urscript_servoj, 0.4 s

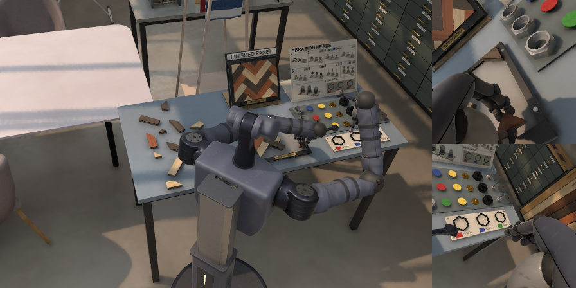R joints 77 36 -30 99 51 -115 32, 572 -256 360, 0 0 -100, 100 0 0, 96, tips 15 -12 123, 21 106 124, 4 106 125, -13 107 122, -28 104 102. L joints 79 -13 -94 44 49 -93 107, 641 -52 52, -1 0 -100, -67 -74 0, 13, tips 15 -33 124, 24 -61 125, 6 -61 125, -10 -43 55, -22 -41 51. Torso joints 703. Base. Camera -859 -386 1530, 61 34 -72, 52 -85 5
servoj([1.3454, 0.6227, -0.5197, 1.7203, 0.8956, -2.0124, 0.5662]) # right
rq_move(0) # right
set_thumb([0.015, -0.012, 0.123]) # right
set_index([0.021, 0.106, 0.124]) # right
set_middle([0.004, 0.106, 0.125]) # right
set_ring([-0.013, 0.107, 0.122]) # right
set_little([-0.028, 0.104, 0.102]) # right
servoj([1.3872, -0.2312, -1.6373, 0.7662, 0.8491, -1.6209, 1.8748]) # left
rq_move(220) # left
set_thumb([0.015, -0.033, 0.124]) # left
set_index([0.024, -0.061, 0.125]) # left
set_middle([0.006, -0.061, 0.125]) # left
set_ring([-0.010, -0.043, 0.055]) # left
set_little([-0.022, -0.041, 0.051]) # left
set_torso([0.703])
set_base([0.000, 0.000, 0.0000])

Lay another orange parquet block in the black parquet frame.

servoj([1.3448, 0.6233, -0.5185, 1.7203, 0.8965, -2.0119, 0.5658]) # right
servoj([1.3790, -0.2612, -1.6397, 0.7106, 0.8432, -1.6104, 1.8733]) # left
rq_move(255) # left
set_thumb([0.016, -0.043, 0.121]) # left
set_index([0.023, -0.055, 0.123]) # left
set_middle([0.006, -0.057, 0.123]) # left
set_ring([-0.010, -0.044, 0.055]) # left
set_little([-0.021, -0.041, 0.051]) # left
set_base([0.000, 0.000, 0.0005])
